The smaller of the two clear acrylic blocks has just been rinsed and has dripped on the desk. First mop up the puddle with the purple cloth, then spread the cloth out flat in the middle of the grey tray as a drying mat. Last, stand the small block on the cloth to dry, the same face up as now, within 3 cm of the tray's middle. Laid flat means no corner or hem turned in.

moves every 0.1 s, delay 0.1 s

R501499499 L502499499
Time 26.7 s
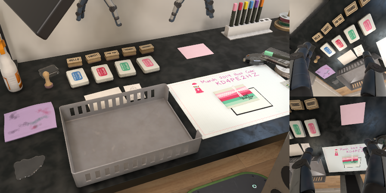C540 R542603488498600501595502533126t500425646i512574647m488574647e626540438 L461603482500600501594501465126t500575645i512426647m488426647e501521428

R501501499 L502501499
R501507499e499507501 L502506499e499506502
R501515500e499516501 L501514499e499515502
R501524500e499524501 L501523499e499522502
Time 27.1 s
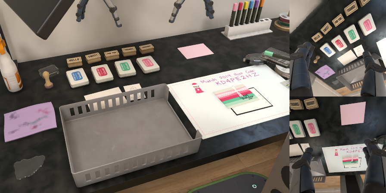C540 R542605488498600501595501533126t500425646i512574647m488574647e626541438 L461605482500600501594500465126t500575645i512426647m488426647e501521428

R501531500e499526502 L501530500e497522504
R501532500e499526501 L501531500e497522504
R501530499e499526501 L501530500e497523503
R502526499e499527501 L502526499e499525502
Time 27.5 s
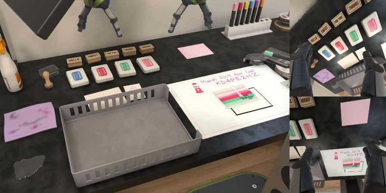C540 R542615488498600501595501533126t500425646i512574647m488574647e626549438 L461615482500600500594500465126t500575645i512426647m488426647e501529428

R502526499e499527501 L502525499e499526501
R502526499e499527501 L502525499e499526501
R501527499e499527501 L501526499e499526502
R501525499e499527501 L501524499e499527501
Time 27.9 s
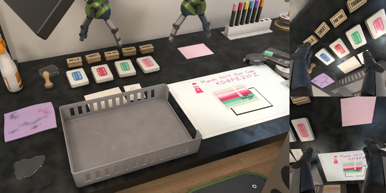C540 R542625488498600501595501533126t500425646i512574647m488574647e626561438 L461626482500600501594500465126t500575645i512426647m488426647e501541428

R501519499e499526501 L501519499e501528499
R501511500e499518501 L501511499e501519499
hold
hold
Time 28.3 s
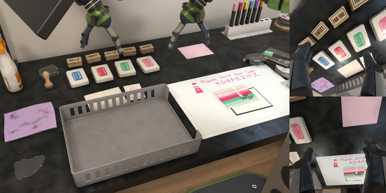C540 R542630488498600501595501533126t500425646i512574647m488574647e626567438 L461631482500600501594500465126t500575645i512426647m488426647e501548428

hold
R501500499 L502499499
hold
hold
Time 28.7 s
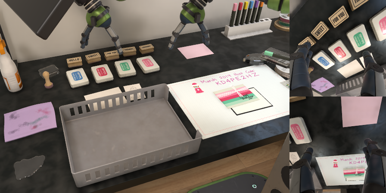C540 R542631488498600501595501533126t500425646i512574647m488574647e626568438 L461631482500600501594500465126t500575645i512426647m488426647e501548428

L499499495501496501500t500493500i500507500m500507500
L496499491501491502500t500488500i500512500m500512500
L491500483502484503500t500488500i500512500m500512500
L486499477503478504500t500489500i500511500m500511500
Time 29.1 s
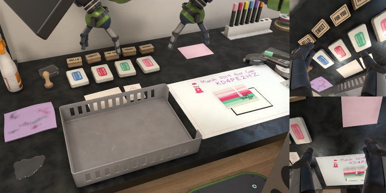C540 R542631488498600501595501533126t500425646i512574647m488574647e626568438 L459631479498600501596502474110t500564646i512437647m488437647e502551424

L483500471504473505500t500489500i500511500m500511500
L481499469504470505500t500489500i500511500m500511500
L480500467504468505500t500489500i500511500m500511500
L479500467504467506500t500498500i500499500m500499500
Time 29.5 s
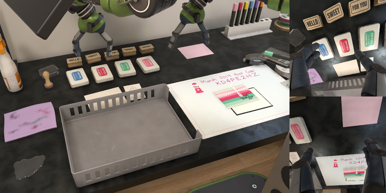C540 R542631488498600501595501533126t500425646i512574647m488574647e626568438 L452631469492600504599508507085t500551646i512450647m488450647e506559413

L480500467504467506500t500493500i500505500m500505500
L480500467504467506500t500498500i500503500m500503500
L480499467504467506500t500496500
L479500467504467506500i500501500m500501500
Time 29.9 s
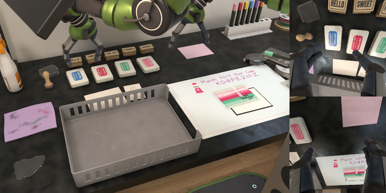C540 R542631488498600501595501533126t500425646i512574647m488574647e626568438 L446631460484599504591513541077t500547646i512453647m488453647e510563405

L479500468504467506500t500488499i500509500m500509500
L479500467504467506500t500498500i500503500m500503500
L479500467504468506500t500493499i500507499m500507499
L479499468504468506500t500505500i500498500m500498500
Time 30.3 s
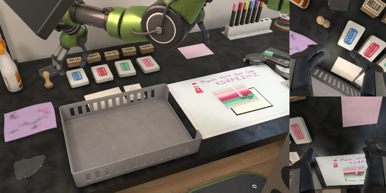C540 R542631488498600501595501533126t500425646i512574647m488574647e626568438 L437632447476597500564515576066t500541646i512458647m488458647e517567396

L479500468504468506500t500504500
L479500468504467507500i500497500m500497500
L479500468504467507500
L480500468504467506500
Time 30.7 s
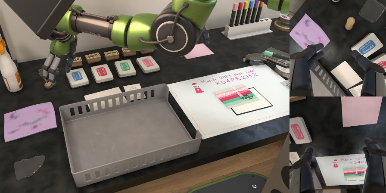C540 R542631488498600501595501533126t500425646i512574647m488574647e626568438 L430632438471596495534515593071t500545646i512457647m488457647e520569392

L478499467504467506500
L478500465503467506500
L477502465503467507500
L478505466503468507500
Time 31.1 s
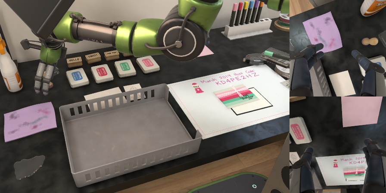C540 R542631488498600501595501533126t500425646i512574647m488574647e626568438 L422632425469594486490511599072t500545646i512456647m488456647e523570389

L479509469503470506500
L481513472503474505500
L482521474502483504500
L484528476
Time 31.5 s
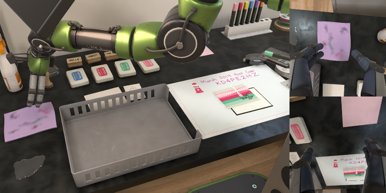C540 R542631488498600501595501533126t500425646i512574647m488574647e626568438 L414637415469593480459506591072t500545646i512456647m488456647e522569388

L488531480
L492529485
L495523491
L499518495
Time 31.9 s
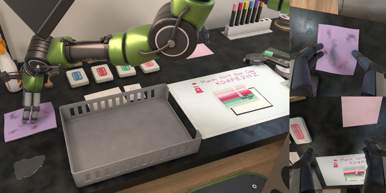C540 R542631488498600501595501533126t500425646i512574647m488574647e626568438 L411647409468593479457506590072t500545646i512456647m488456647e517568388

L500510498
hold
hold
hold
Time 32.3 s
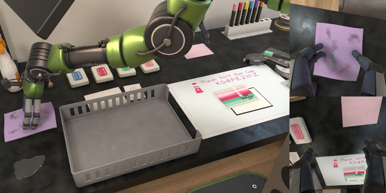C540 R542631488498600501595501533126t500425646i512574647m488574647e626568438 L410650409468592479457506590072t500545646i512456647m488456647e515568388

hold
hold
hold
L502498499
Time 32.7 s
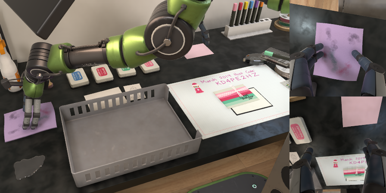C540 R542631488498600501595501533126t500425646i512574647m488574647e626568438 L410650409468592479457506590072t500545646i512456647m488456647e515568388

hold
hold
hold
hold
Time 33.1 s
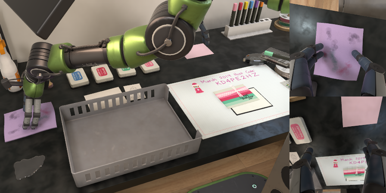C540 R542631488498600501595501533126t500425646i512574647m488574647e626568438 L411650408468592479457506590072t500545646i512456647m488456647e516568388

L501500500
L501501499
L502502496
L503502491500499500500
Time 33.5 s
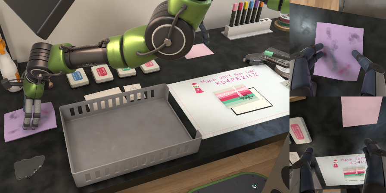C540 R542631488498600501595501533126t500425646i512574647m488574647e626568438 L411650408468592479457506590072t500545646i512456647m488456647e516568388

L506503484
L508504477
L511503471500500499500m500499500
L512503466t500498500
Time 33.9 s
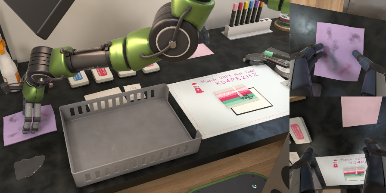C540 R542631488498600501595502533126t500425646i512574647m488574647e626568438 L412650402468592479457505590073t500547645i512456647m488458646e518569386

L513503463
L513502461t500497500m500497501
L514502461
L514502462t500497500
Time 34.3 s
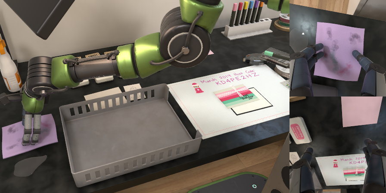C540 R542631488498600501595501533126t500425646i512574647m488574647e626568439 L416650390468593480457505590072t500545645i512456647m488457647e523570383

L513502462
L513502463
L512502466m500497500
L511502470
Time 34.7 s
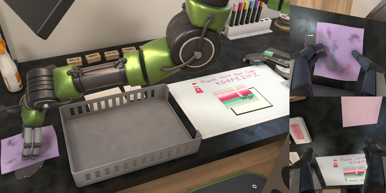C540 R542631488498600501595501533126t500425646i512574647m488574647e626568439 L419650379468593479457505590071t500545645i512456647m488457647e526571381

L509502475
L508502480
L506502485
L505502489t500499501
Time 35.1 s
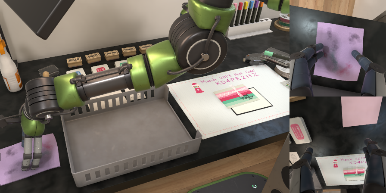C540 R542631488498600501595501533126t500425646i512574647m488574647e626568439 L422650371468593480457505590071t500545645i512456647m488457646e528571379

L504502492
L503502494
Lm500496500
L502502496
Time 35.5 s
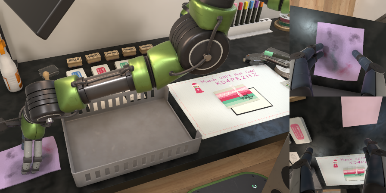C540 R542631488498600501595501533126t500425646i512574647m488574647e626568439 L423650369468593480457505590073t500546646i512456647m488456647e529571379

L502502496
L503502496t500497500
L503502496
Lt500498500i500501500m500499500
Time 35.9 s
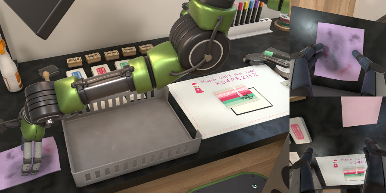C540 R542631488498600501595501533126t500425646i512574647m488574647e626568439 L423650368468593480457505590073t500546646i512456647m488455646e529571379

L503502497t500496500i500504500m500504500
L502502497t500493499i500506500m500506500
L502502496
L502502497500500499500t500495500m500505500
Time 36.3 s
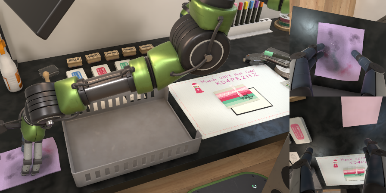C540 R542631488498600501595501533126t500425646i512574647m488574647e626568439 L423651367468593480457505590065t500541645i512461647m488458646e529571379

L502501497501500498500t500497500i500503500m500505500
L502501497502500497500
L501502497502501497500
L501502497502501497500
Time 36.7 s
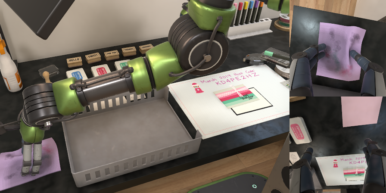C540 R542631488498600501595501533126t500425646i512574647m488574647e626568439 L423651367471594481457505590061t500540645i512463647m488461646e528571378

L502501497501500497500
L502501497501500497500
L502502497502500497500
L502502497502500497500
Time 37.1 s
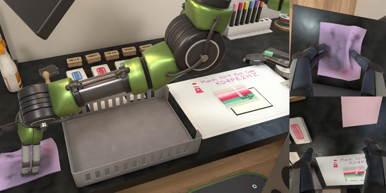C540 R542631488498600501595501533126t500425646i512574647m488574647e626568439 L423651366474595483457505590059t500540645i512464647m488463646e526570378

L502502497502500497500
L502501497502500497500
L502501497502501497500i500501500
L502502497502501497500m500499501
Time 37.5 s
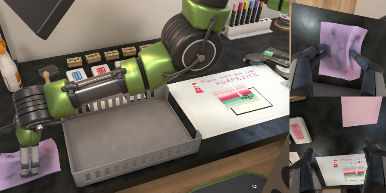C540 R542631488498600501595501533126t500425646i512574647m488574647e626568439 L424651365477596485458504590058t500539645i512464647m488465646e524570377

L502502497501500497500
L502502497501500497500
L502502497502500497500i500501500
L502502496502500497500
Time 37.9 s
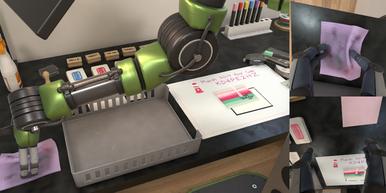C540 R542631488498600501595501533126t500425646i512574647m488574647e626568439 L424651365480597486458504591057t500539645i512464647m488467646e523570376

L502502496502500497500t500498501m500497501
L502502496502500497500
L503502497502500497500t500498500i500501500
L503502497502500497500
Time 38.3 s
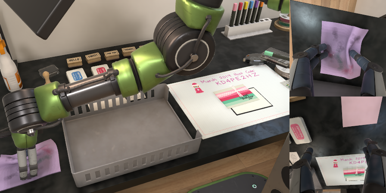C540 R542631488498600501595501533126t500425646i512574647m488574647e626568439 L424651364483598489458503591056t500539646i512465647m488467646e521569376

L503502497501500496500m500497501
L502502497501500496500i500501500
L503502497502501497500t500499500m500497501
L503502497502501497500i500501500
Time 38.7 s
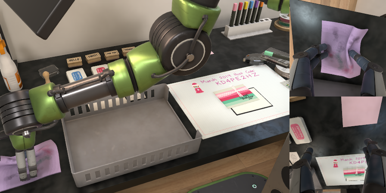C540 R542631488498600501595501533126t500425646i512574647m488574647e626568439 L424651363487599491458503591054t500538645i512466647m488468646e518568374

L503502496502500497500
L502502496502500497500i500501500
L502502497502500497500
L502502497501500497500t500498501
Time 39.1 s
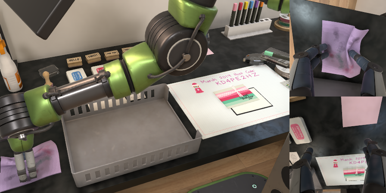C540 R542631488498600501595501533126t500425646i512574647m488574647e626568439 L424651362490599493459502591052t500538645i512466647m488470646e516567373

L502502497501500497500i500501500m500496501
L503502496501500497500t500498500
L503502496502500497500
L503502496502500497500
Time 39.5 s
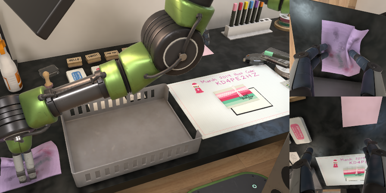C540 R542631488498600501595501533126t500425646i512574647m488574647e626568439 L425651362492600495459502591052t500537646i512467647m488469646e514567373

L502502497502500497500i500501500
L503502497501500497500t500498500m500497501
L503502497501500497500
L503502497
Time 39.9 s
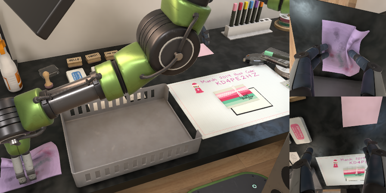C540 R542631488498600501595501533126t500425646i512574647m488574647e626568439 L425651361496600497459501591050t500536645i512468647m488470646e512566371

L503502497
L503502497
L503502497
L503502497t500498500i500501500
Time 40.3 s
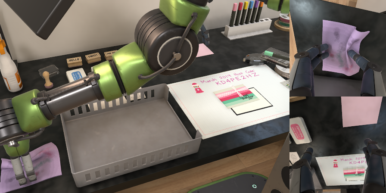C540 R542631488498600501595501533126t500425646i512574647m488574647e626568439 L425651360497600498458501591049t500536645i512469647m488470646e511566371

L503502497
L503502497m500497500
hold
L502502498
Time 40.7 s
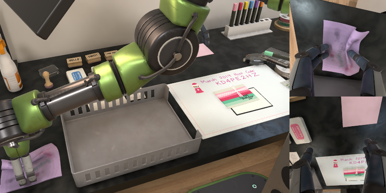C540 R542631488498600501595501533126t500425646i512574647m488574647e626568439 L425651360497600498458501591048t500535645i512470646m488470646e511566371

Lm500498501
hold
hold
Lt500517500i500482501m500482501
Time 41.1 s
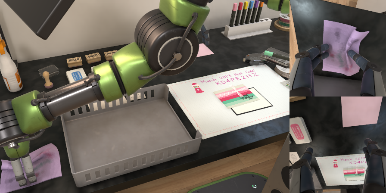C540 R542631488498600501595501533126t500425646i512574647m488574647e626568439 L425651359497600498458501591048t500535645i512470646m488471646e511566371

Lm500481501
Li500482500m500481501
Li500488499m500487500
Lm500490500
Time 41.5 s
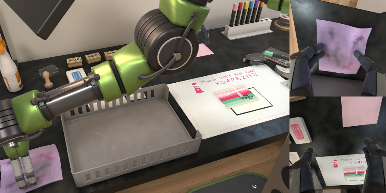C540 R542631488498600501595501533126t500425646i512574647m488574647e626568439 L425651359497600497458501591079t500551645i512454647m488457647e511566371

hold
hold
hold
hold
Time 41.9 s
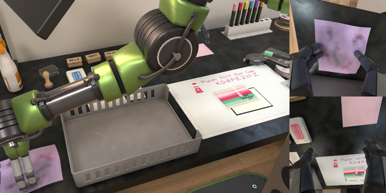C540 R542631488498600501595501533126t500425646i512574647m488574647e626568439 L425651359497600497458501591081t500551645i512450646m488456647e511566371

hold
hold
hold
hold
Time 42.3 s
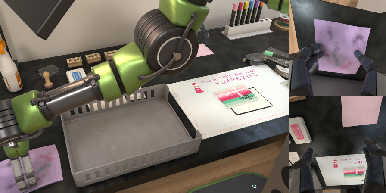C540 R542631488498600501595501533126t500425646i512574647m488574647e626568439 L425651359497600497458501591081t500551645i512450646m488456647e511566371

hold
hold
hold
hold
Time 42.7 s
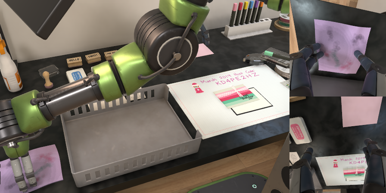C540 R542631488498600501595501533126t500425646i512574647m488574647e626568439 L425651359497600497458501591081t500551645i512450646m488456647e511566371

hold
hold
hold
hold
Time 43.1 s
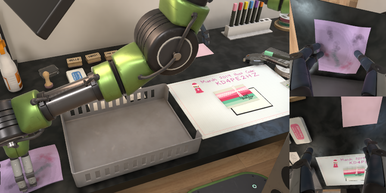C540 R542631488498600501595501533126t500425646i512574647m488574647e626568439 L425651359497600497458501591081t500551645i512450646m488456647e511566371

hold
hold
hold
Lt500495500i500506500m500505500
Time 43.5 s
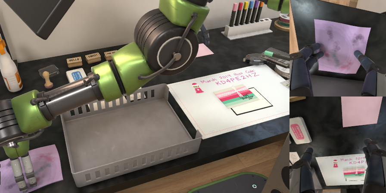C540 R542631488498600501595501533126t500425646i512574647m488574647e626568439 L425651359497600497458501591081t500551645i512450646m488456647e511566371

hold
L502503499t500494500m500505500
L502503500t500494500i500506500m500505500
Lt500494500m500505500
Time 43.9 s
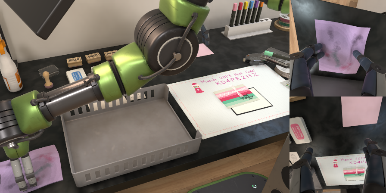C540 R542631488498600501594501533126t500425646i512574647m488574647e626568439 L425651359497600497458501591073t500547645i512455646m488459646e511565371

Lt500494500i500505500
Lt500494500i500505500m500505500
Lt500494500i500505500
Li500505500
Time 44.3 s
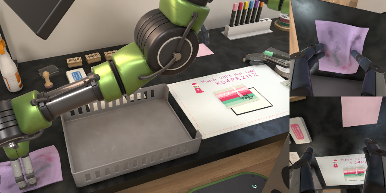C540 R542631488498600501595501533126t500425646i512574647m488574647e626568439 L425651359497600497458501591067t500543645i512458646m488460646e511565371

Lt500495500i500505500m500500501
Lt500495500i500505500
Lt500495500i500505500
Lt500495500i500505500
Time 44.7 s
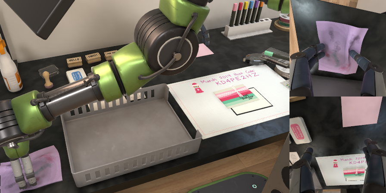C540 R542631488498600501595501533126t500425646i512574647m488574647e626568439 L425651359497600497458501591061t500538645i512460646m488460646e511565371

Lt500495500i500505500
Li500505500
L502502500t500496500i500505500
Lt500496501i500505500
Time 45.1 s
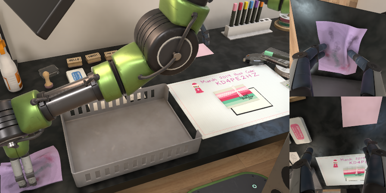C540 R542631488498600501595501533126t500425646i512574647m488574647e626568439 L425651359497600497458501591054t500534645i512466647m488460647e511565371

L502503500t500496501i500505500
Lt500496500i500505500
Lt500495500i500505500
Lt500495500i500505500
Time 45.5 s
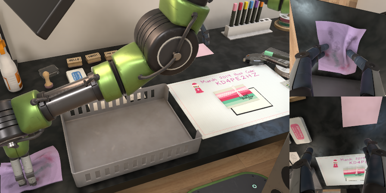C540 R542631488498600501595502533126t500425646i512574647m488574647e626568439 L425651359497600497458501591048t500530645i512471647m488459647e511565371

Lt500495500i500505500
Lt500495500i500505500
L503502500t500495500i500505500
Lt500495500i500505500
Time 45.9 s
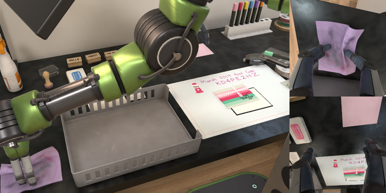C540 R542631488498600501595501533126t500425646i512574647m488574647e626568439 L425651359497600497458501591041t500526645i512476647m488459647e511565371

L503503500t500495500i500505500
Lt500495500i500505500
Lt500496500i500505500
Lt500496500i500505500
